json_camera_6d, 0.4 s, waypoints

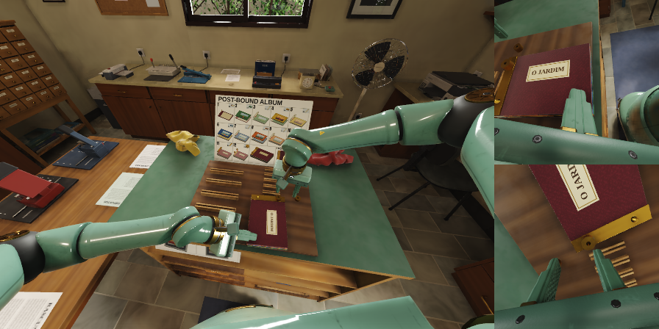R 139 94 586, 0 70 71, -94 -24 24, 48. L 14 221 505, 76 36 55, -22 93 -30, 0. Base. Head -7 46. Camera 572, 0 -70 -72
{"right": {"position": [0.139, 0.094, 0.586], "rotation": [-0.335, 0.672, -0.660, -0.942, -0.237, 0.236], "gripper": 0.048}, "left": {"position": [0.014, 0.221, 0.505], "rotation": [0.613, -0.104, -0.783, -0.223, 0.928, -0.298], "gripper": 0.000}, "base": [0.000, 0.000, 0.000], "head": [-0.121, 0.798]}

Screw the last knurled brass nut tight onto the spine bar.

{"right": {"position": [0.189, 0.091, 0.597], "rotation": [-0.101, 0.705, -0.702, -0.995, -0.071, 0.072], "gripper": 0.048}, "left": {"position": [0.014, 0.224, 0.508], "rotation": [0.619, -0.104, -0.778, -0.227, 0.925, -0.304], "gripper": 0.000}, "base": [0.000, 0.000, 0.001], "head": [-0.122, 0.799]}
